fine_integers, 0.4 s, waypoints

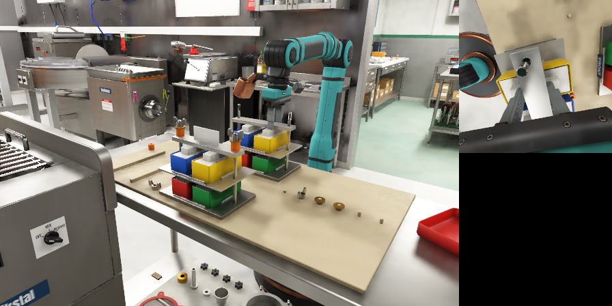R 508 -122 177, 0 -2 -100, 96 -30 1, 40. Base. Camera 1561 106 465, -88 -32 -34, -35 94 1
50764,-12185,17699,25146,18542,-210,3960,0,0,0

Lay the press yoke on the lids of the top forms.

50785,-12159,17626,25125,18535,-145,5357,89,-38,0
